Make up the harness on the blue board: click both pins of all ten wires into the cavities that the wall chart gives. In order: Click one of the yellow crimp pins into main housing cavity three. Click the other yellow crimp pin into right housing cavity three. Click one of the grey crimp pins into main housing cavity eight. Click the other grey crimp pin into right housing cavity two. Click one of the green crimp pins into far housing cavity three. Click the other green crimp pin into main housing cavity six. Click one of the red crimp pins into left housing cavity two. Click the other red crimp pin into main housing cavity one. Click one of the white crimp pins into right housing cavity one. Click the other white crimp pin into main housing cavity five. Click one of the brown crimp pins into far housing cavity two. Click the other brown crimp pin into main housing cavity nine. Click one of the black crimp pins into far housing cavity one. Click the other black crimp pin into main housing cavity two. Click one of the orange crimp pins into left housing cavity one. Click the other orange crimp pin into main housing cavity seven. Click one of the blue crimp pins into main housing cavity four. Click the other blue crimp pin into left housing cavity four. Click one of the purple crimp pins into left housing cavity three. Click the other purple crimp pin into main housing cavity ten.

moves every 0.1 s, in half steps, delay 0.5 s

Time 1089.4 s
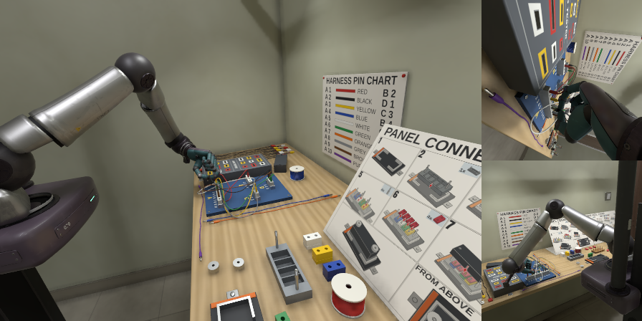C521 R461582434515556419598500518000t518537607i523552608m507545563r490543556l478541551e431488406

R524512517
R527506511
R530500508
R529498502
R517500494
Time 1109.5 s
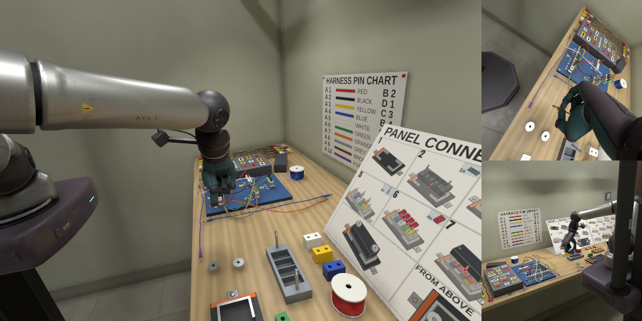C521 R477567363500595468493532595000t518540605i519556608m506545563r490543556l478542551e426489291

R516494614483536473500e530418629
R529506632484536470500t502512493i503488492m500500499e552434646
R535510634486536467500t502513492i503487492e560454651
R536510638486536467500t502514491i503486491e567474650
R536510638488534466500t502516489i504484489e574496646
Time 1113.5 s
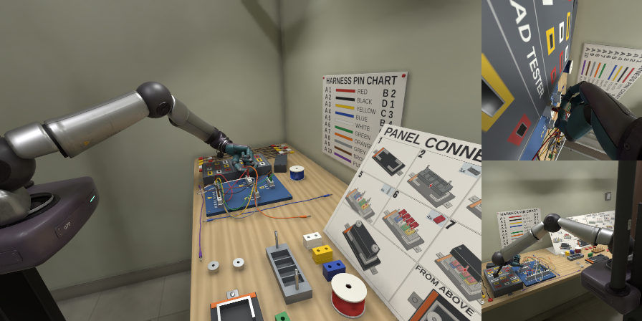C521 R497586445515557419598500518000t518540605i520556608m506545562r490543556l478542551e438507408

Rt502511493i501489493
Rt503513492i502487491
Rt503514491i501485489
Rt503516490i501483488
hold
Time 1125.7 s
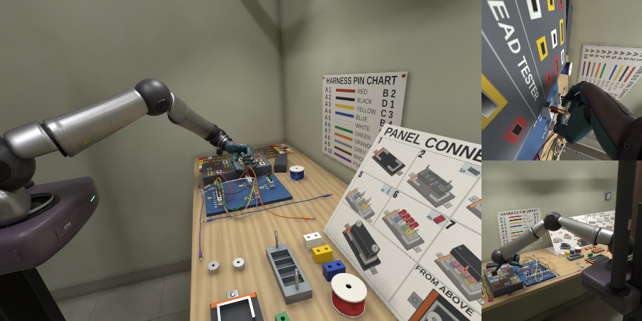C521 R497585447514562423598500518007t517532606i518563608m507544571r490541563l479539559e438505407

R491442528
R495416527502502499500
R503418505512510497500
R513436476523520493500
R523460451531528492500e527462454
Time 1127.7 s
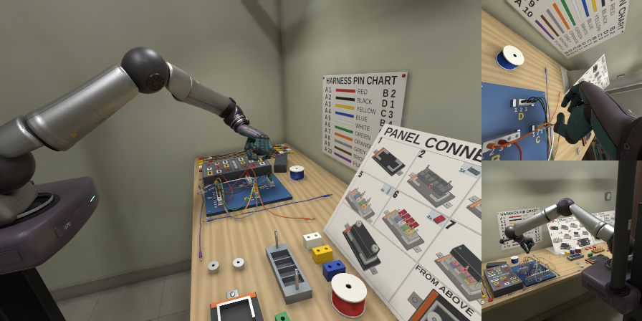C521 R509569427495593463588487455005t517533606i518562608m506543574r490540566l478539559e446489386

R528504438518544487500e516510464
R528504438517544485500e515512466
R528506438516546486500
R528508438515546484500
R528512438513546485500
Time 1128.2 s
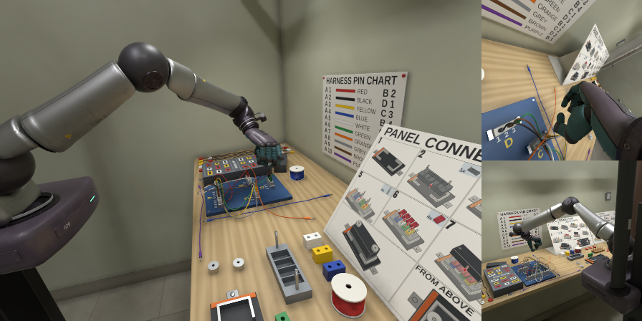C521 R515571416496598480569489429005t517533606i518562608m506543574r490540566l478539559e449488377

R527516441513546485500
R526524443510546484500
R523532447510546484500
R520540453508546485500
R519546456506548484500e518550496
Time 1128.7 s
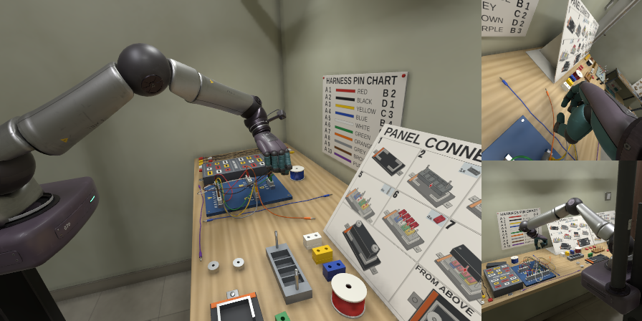C521 R522573404502600493541493409005t517533606i518562608m506543574r490540566l478539559e452490370

R517550461504548485500e520560504
R514554465503546483500e518560505
R515560466504544485500
R515562466502540486500
R511546473
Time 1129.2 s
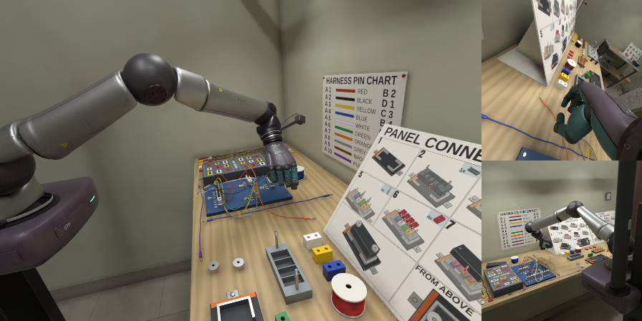C521 R528579393511599498509497400005t517533606i518562608m506543574r490540566l478539559e455495367

R506524484499514494500
hold
hold
hold
R511516495500504500500
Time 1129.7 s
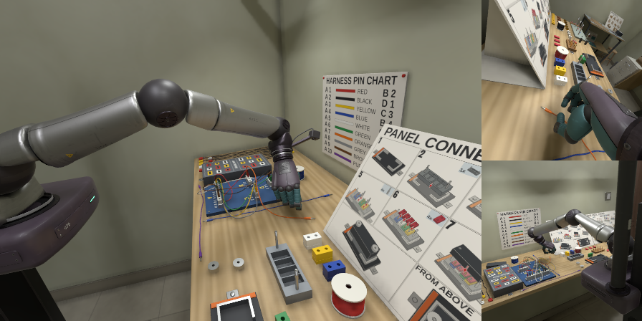C521 R531590387520598496479500402005t517533606i518562608m506543574r490540566l478539559e458507368

R523530492500506500500
R522540490
R513536494
R502528495
R499522498
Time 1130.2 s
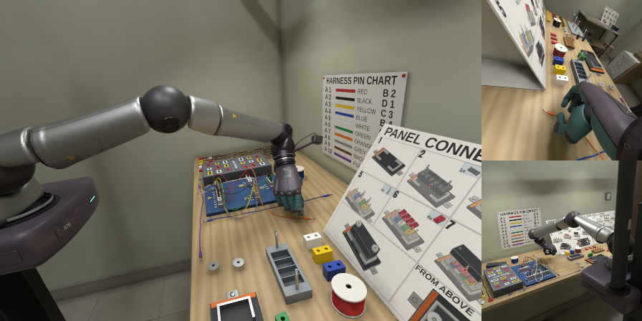C521 R532593385522597494473500404005t517533606i518562608m506543574r490540566l478539559e459510368

R497518499
R499512498
R497508499
hold
R497508499
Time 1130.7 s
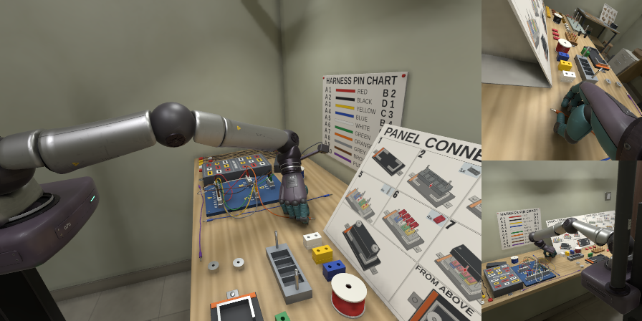C521 R536600384522597493470500404005t517533606i518562608m506543574r490540566l478539559e459519372

Rt500504501i500495501
hold
R497508499501500502500
Ri501495500
Rt500501500i501495500
Rt500497500
Rt500500499i500498499
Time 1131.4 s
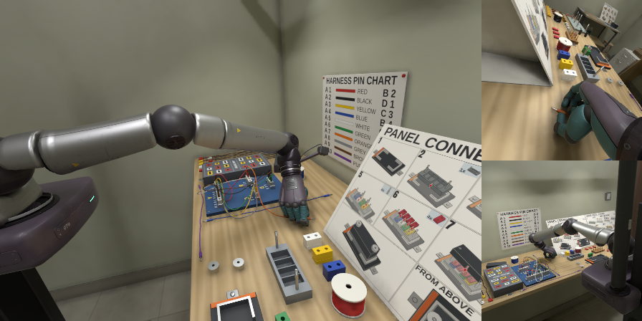C521 R536601384522597493470500404004t517533606i518561607m506543574r490540566l478539559e459521372

R497508499t501508495i501493495m500500497r500500498l501501498
Rt502515492i503488492r500500497
Rt502516491i503486491m500500497l501501497
Rt502516492m500500497r500500497
Ri503485491m500500497r500500497l500500498
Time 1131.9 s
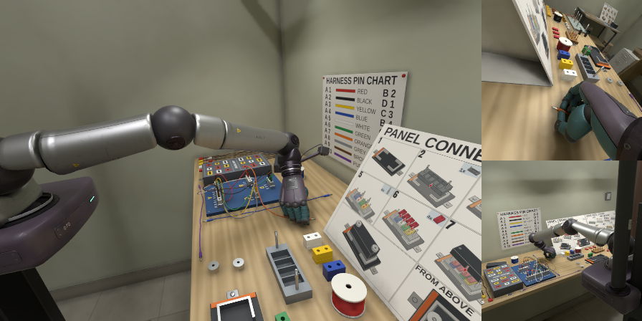C521 R536601384522597493470500405000t518536606i519554608m506543574r490540566l478539559e459521373

Rm500500497l500500498
R497508499m500500497r500500497l500500498
R497504499
R497496499m500500497r500501497l500501498
R497488499
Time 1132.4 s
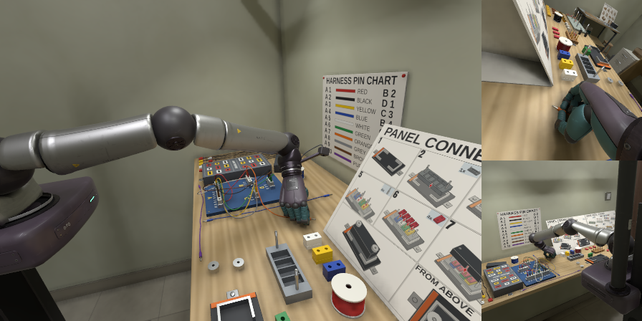C521 R536602383522597493470500405000t518538604i519554606m506543571r490540563l479540557e459521373

R497480499i503485490m500500497r500501498l500501498
R497470499t502513492i503486491m500501498r500501498l500501498
R497464499t501509495i502490494m500501498
R498468496t500505497i501494496m500501498
R498478496r500501499
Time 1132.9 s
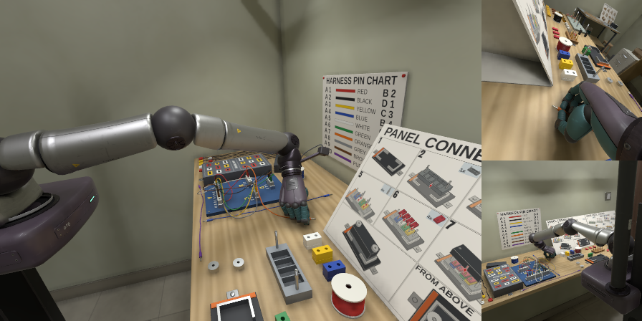C521 R536601384521597493470500405000t518538605i519554607m506544566r490541559l478540553e459521373

hold
hold
R497498499t501508497i502492496
hold
R497494499500498500500
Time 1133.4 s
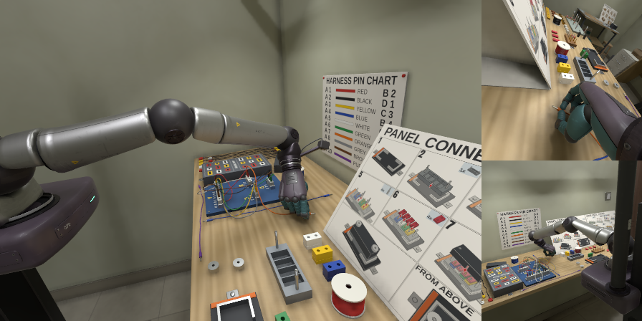C521 R536597384521597493470500404000t518538605i519553607m506545563r490542556l478542551e459517372

R491472500496490502500e499476489
R487446502491478504500e495450485
R484428503486466507500e493434486
R484424503483460510500
R485428505481458511500t501509495i498491494m500500501
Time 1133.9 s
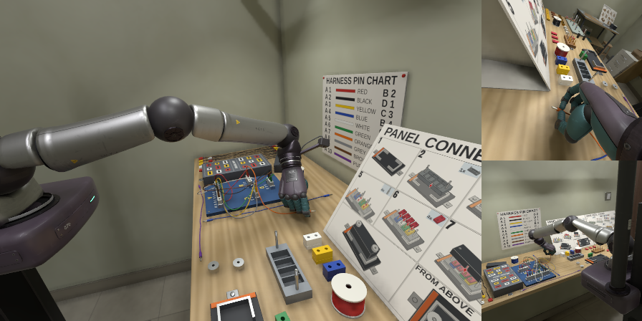C521 R536595384521597493470500404000t518537606i521553608m506545562r490543556l478542551e459516372

R485428505480458514500t502511494i499490493
R481430507478458515500t502513492i498489492
R476432509479458517500t503515491i497488492
R465440514477460517500t503511494i500491494m500500499r499501500
R456448519477460517500t503508496i501493495
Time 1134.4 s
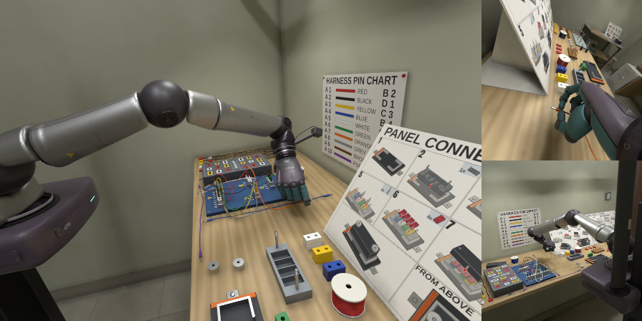C521 R534585384519598490486493401000t518537606i522553608m506545562r490543556l478542551e458506369

R445462524477462517500t503509495i501492494e477452502
R439474525476462520500t502508495i501493495
R433486527476462520500m500500501
R432492530477462522500
R430494531477464522500
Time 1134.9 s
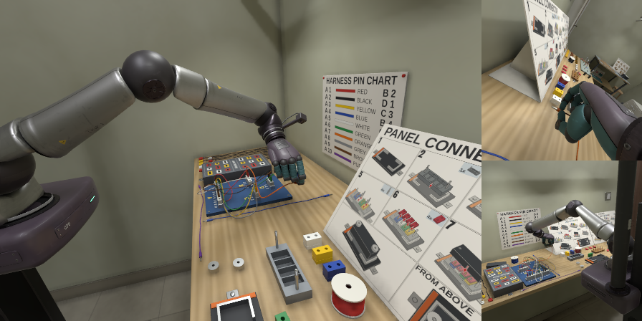C521 R529571386513597480518478404000t517537606i519553608m506545563r490543556l478542551e453492369

R431494533475464523500t502508496
R430496531475464523500e484480517
R430494531476464525500
R430496531476466525500
R430496533474466525500
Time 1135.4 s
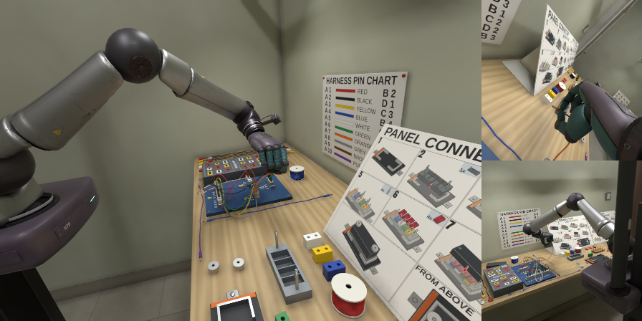C521 R518566390508595468544468416000t518537606i519553608m506545562r489543556l478542551e448483370

R428496534474466525500
R427496532474466525500
R427494532476466525500e483488519
R427496532476466525500e484490518
R428496534476466525500e485492520
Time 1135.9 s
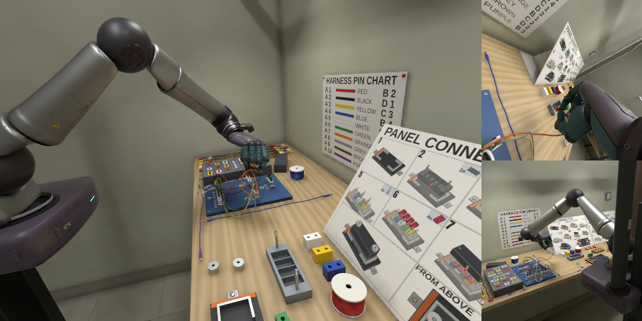C521 R503565397503588452571465439000t518537606i519553608m506545563r489543556l478542551e444477373

R428496534474466525500
R428496534474466525500
R428500534477466526500
R429512532477466526500
R434526529476466525500
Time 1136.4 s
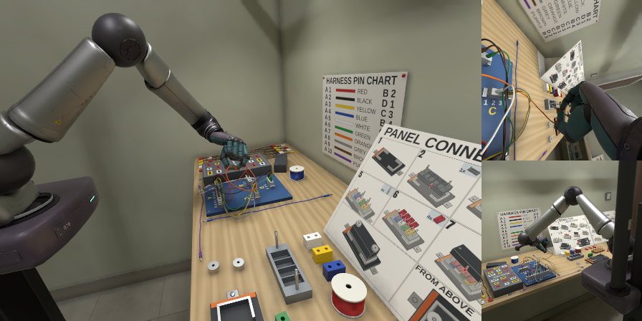C521 R488564404502578438589471466000t518537606i519553608m506545563r489543556l478542551e440474378

R447546523476464525500e504526531
R460562519477466522500e511538532
R472574511484472517500e517546532
R479578508490482511500e518552533
R486566502496490506500
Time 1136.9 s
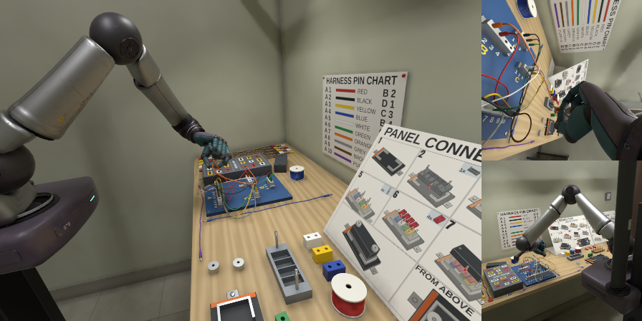C521 R475563411505568427598482490000t518537606i519553608m506545563r489543556l478542551e436473383

R492550502
R496528500
hold
Rt501509496i502491495
hold
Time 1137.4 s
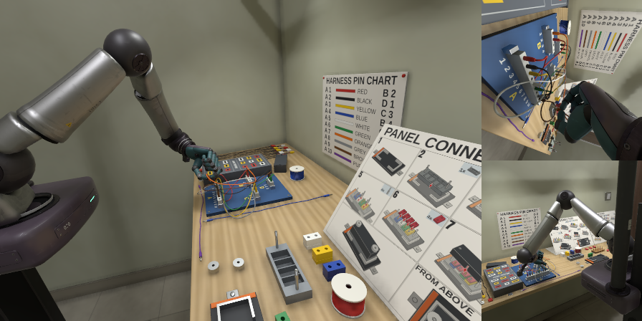C521 R465576415514556419599499516000t518537606i519553608m506545563r489543556l478542551e438480390

hold
hold
hold
hold
R506504508
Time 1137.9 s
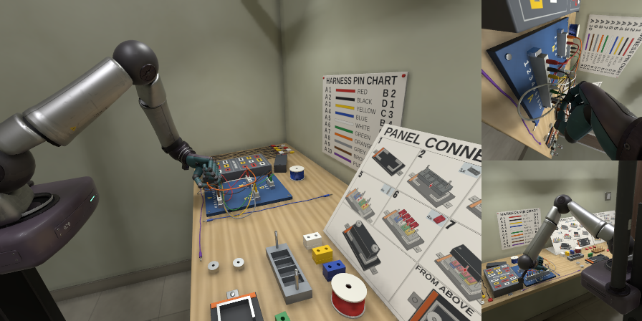C521 R464582416515556419598500518000t518537606i519553608m506545563r489543556l478542551e439484393

R515510517
R523510520
R528506513
R530500508
R528500502
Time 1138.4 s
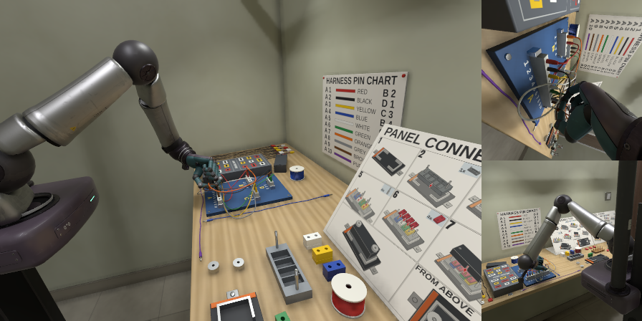C521 R465583415515556419598500518000t518538607i521553608m506545563r489543556l478542551e439484393

R517502494
R504504485
R499508483e508506494
R497510488e506510499
R497508495499500498500e505512502
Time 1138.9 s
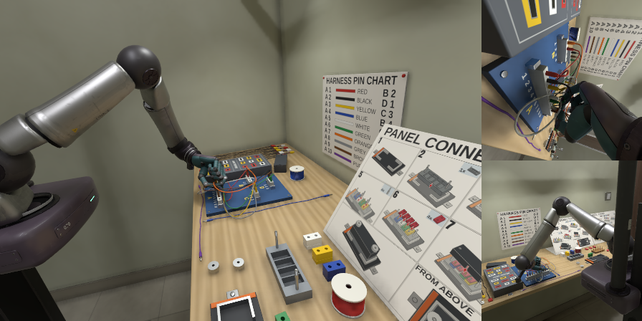C521 R469584419515556419598500518000t518537607i521553609m506545563r489543556l478542551e440487394

R496506500t501510495i500490494
R495504503t501512493i500488492
R494504505t502514492i501487491
Rt502515491i502485490
Rt503517489i502483488
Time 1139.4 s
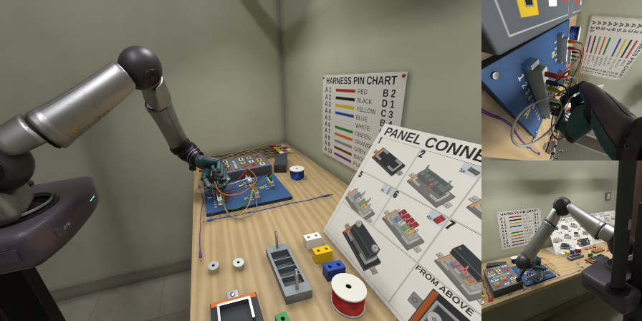C521 R471585417515556419598500518000t518537607i521553608m506545563r489543556l478542551e441487394

Rt504519488i504482486
hold
hold
R495500504
R495500509
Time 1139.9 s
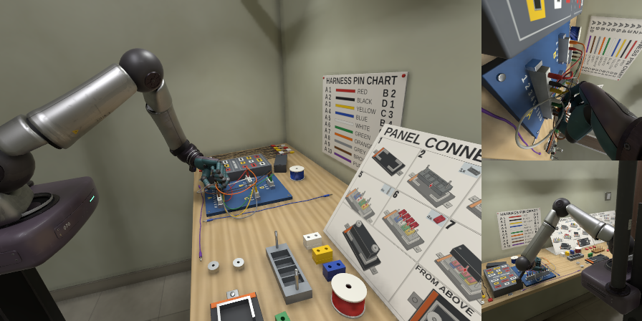C521 R471586418515556418598499518000t516538606i519553609m506545563r489543556l478542551e441489394

R494500512
R494502512
R492502511
R492504511
R492504506
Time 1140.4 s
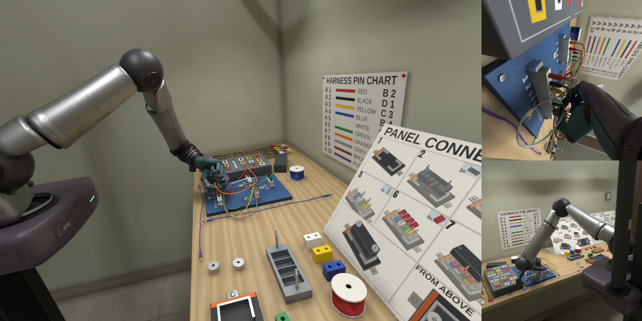C521 R470586418515556418598499518000t516538606i519553609m506545563r489543556l478542551e441489395

R490506502
R493506499
R496508500
hold
R495508504
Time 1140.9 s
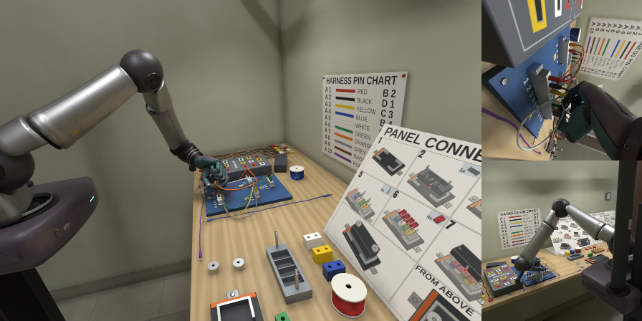C521 R470586419515555418598499518000t515538606i519554609m506545563r489543556l478542551e440489396

R494508505
R492510506
hold
R490510502
hold
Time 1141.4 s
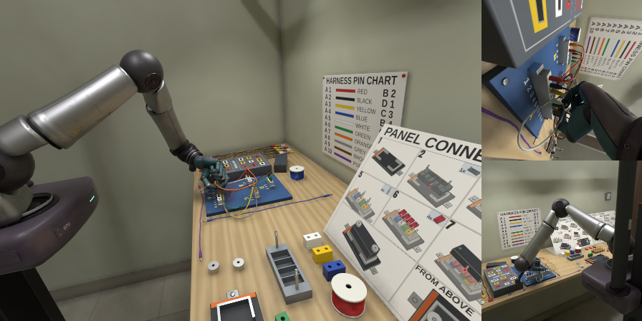C521 R470586419515556418598499518000t515539606i519554609m506545563r489543556l478542551e440489396

R494508501
R494508501
hold
hold
hold
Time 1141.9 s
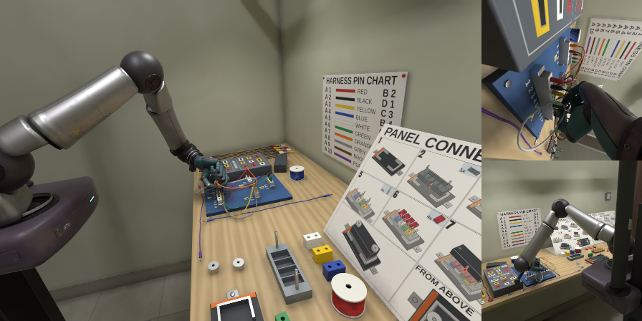C521 R470586420515556418598499518000t514539606i519554610m506545563r489543556l478542551e440490396

hold
hold
hold
hold
hold
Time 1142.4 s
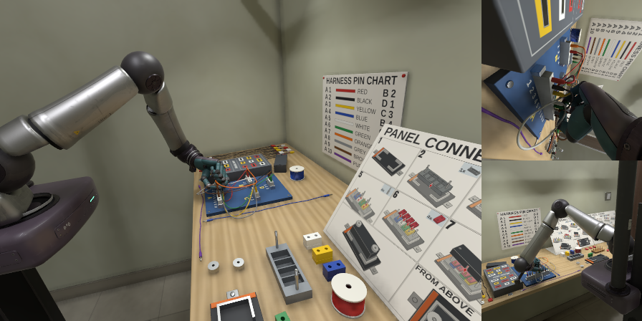C521 R470587420515556418598499518000t515539606i519554610m506545563r489543556l478542551e440490396

R492504502
R490502502
R491502504
R489504505
R490504502
R489506501
R492506497
R495506498
R496506500
R494506501
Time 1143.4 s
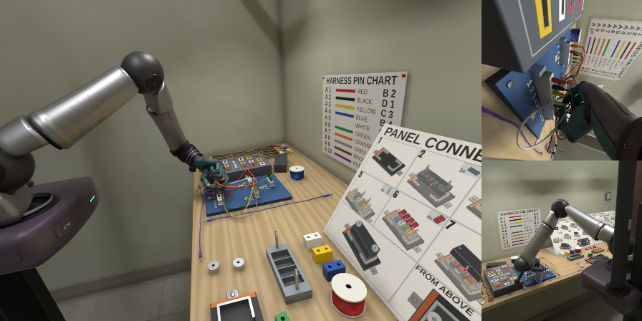C521 R470587420515556418598499518000t515539606i518555610m506545563r489543556l478542551e440490397

R493506503
R493506503
R492504502
hold
hold
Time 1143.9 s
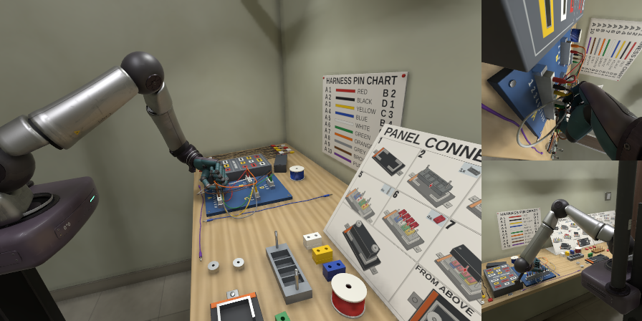C521 R470587420515556418598499518000t515539606i518555610m506545563r489543556l478542551e440490397

hold
R496500500i505480484
R497496499t504512492i504485489m500500502r500499502l500499501
R500488496504500503500t502502497i501496494m500499507r500499504l501499503
R504480494508500503500t502495500i500505497m500499506r501496507l501498507
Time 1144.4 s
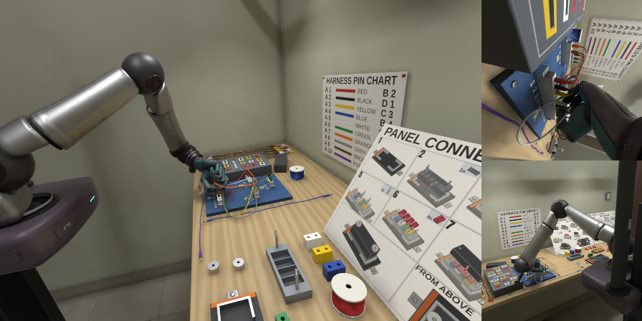C521 R469588420515556418598499518000t516539606i518555610m506545563r489543556l478542551e440490397

R505474491512500503500t501494501i500506498m500499509r500498508l501499505e507474468
R506474490512500503500t500494501i499507500
R505482491t500497501i499503501m500499504l500500502
Rt500499500m500500502
Ri500499500r500500501
Rt500505500i501495500m500501500l501499502
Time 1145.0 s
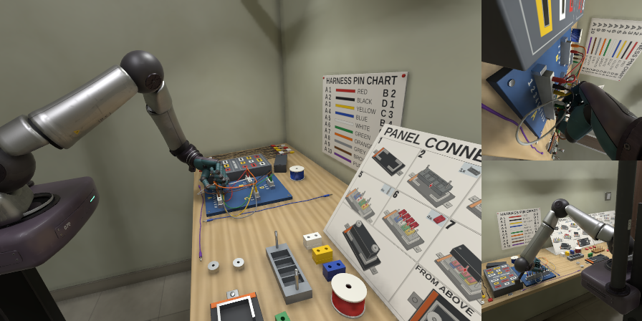C521 R470587420515556419598500518000t517538606i519555609m506544567r490542559l478541553e440489396

hold
Ri501495500
R499500498i500495500
Ri500495500
Rt500501500i501495500
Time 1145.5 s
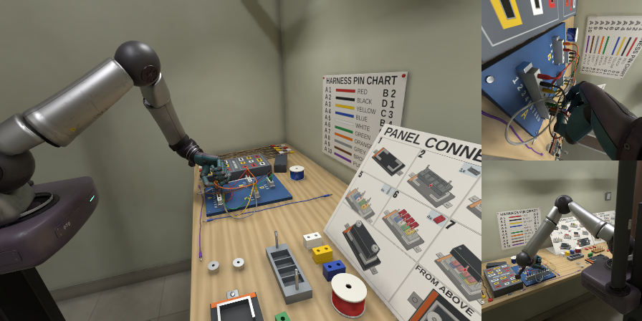C521 R471584419514561422598500518004t518533607i518561608m506543574r490540566l478540558e441485391

Rt500502500i501495499
Rt500504499i501495498
Rt500505499i500499499
Rt501504497i501495497r500500499l500500499
Rt502511493i502489492m500500497r500500497l500500498
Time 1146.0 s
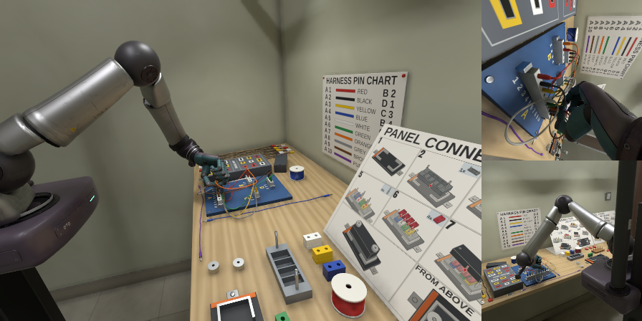C521 R471584419514561422598500518000t518538607i519554608m506544574r490540566l479539560e441485391

Rt503517488i504483487l501500497
Rt503518488i504483487m500500497r500500497
Rt502515490i503486490m500500497r500500497l501501497
R499502498t503517489i504484489m500500497r500500497
R497506499m500500497r500500497l500500498
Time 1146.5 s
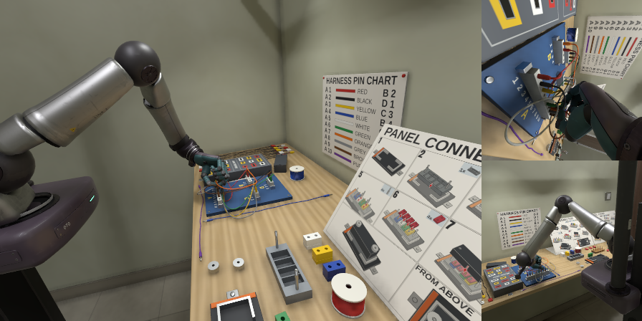C521 R471584419514561422598500518000t517539607i519552609m506544574r490540566l479539560e441485391

R496514497m500500497r500500497l500500498
R494520496m500500497l500500498
R492526497m500500497r500501497l500501498
R492528497m500500497l500501498
R492526497
R491522495m500501498r500501499l500501499
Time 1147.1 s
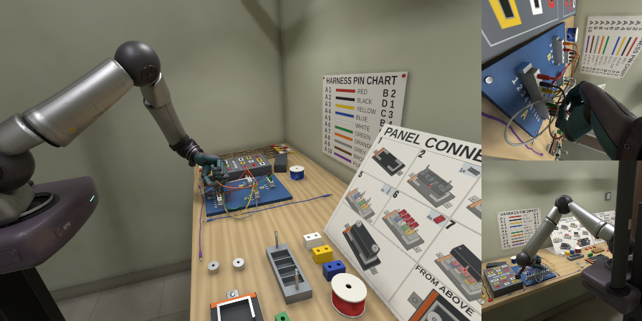C521 R471584419514561422598500518000t518540606i520550607m507544568r490540561l479540555e441485391

R490522494l500501499
R490524498r500501499
R491524500r500501499
R494524501
R497524499499498503500r499502499
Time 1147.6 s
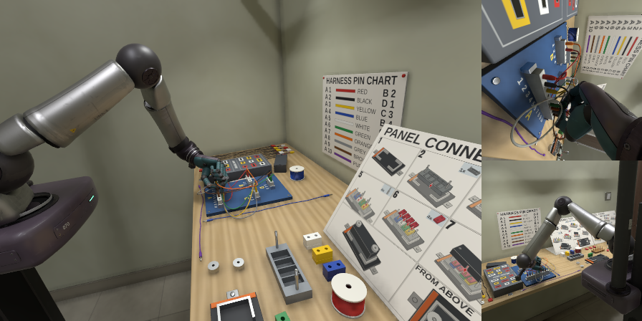C521 R470586418514562423598499518000t518540606i520550607m507544564r490541557l478540552e441486392

hold
R499524498
hold
hold
hold
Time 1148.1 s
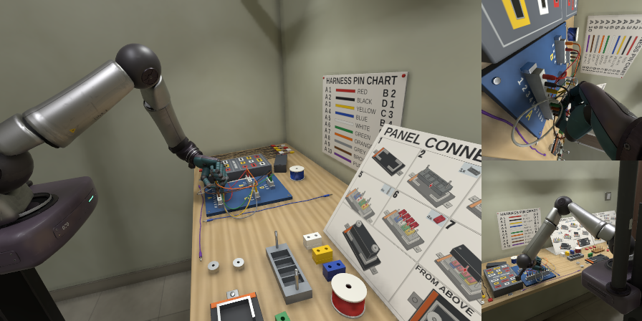C521 R470586418514562423598499517000t518540605i520550606m507545563r490542556l478541551e441487392

R496508497
R496496497t502517489
R496492497t501512493i502490493m500500502r500499502l500499501
Rt500501498i500502498m500499504r500498505l501498505
Rt500493501i499510501m500497508r501496507
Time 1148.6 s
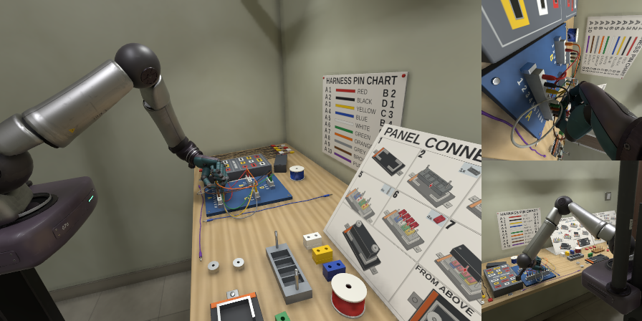C521 R471586419515562423598499518000t518540605i520550606m507545563r489543556l478542551e441486392

Rt499492501i498512501m499499509r500498507l501499507
Rt499491501i498511501
Rt500496501i499504501r500501503
Rt500499500m500500502r500500502
hold
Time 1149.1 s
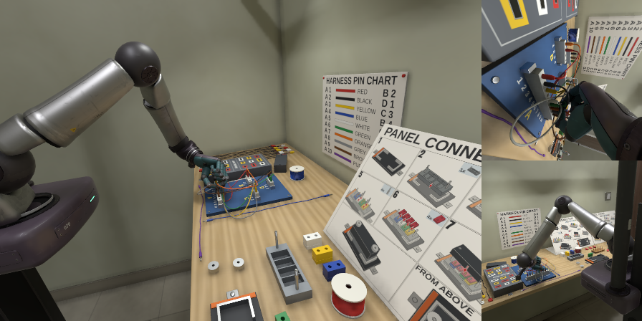C521 R470585419514562423598500518000t518540606i520550607m507545565r490542558l478540552e441485392

R497496504i500499500
R497492508e501506502
R495484518
R493472523
R492444530
R491418528501498502500t500494500i500506499
